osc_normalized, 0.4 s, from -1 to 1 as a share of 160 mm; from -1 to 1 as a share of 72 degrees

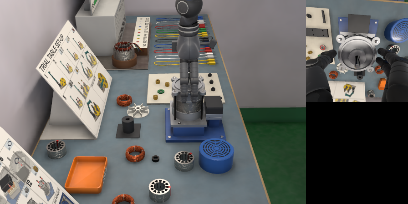R 668 -189 158, -1 0 -100, -35 94 0, 119, tips 0 -72 177, 15 69 179, -15 69 178. Base. Camera 383 782 727, 33 -78 -53, -93 -37 -3

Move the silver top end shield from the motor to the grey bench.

[0.003, -0.004, -0.003, 0.000, 0.000, 0.000, -0.43, 0.000, 0.033, 0.000, 0.000, -0.023, 0.000, 0.000, -0.028, -0.001, 0.000, 0.000, 0.000]
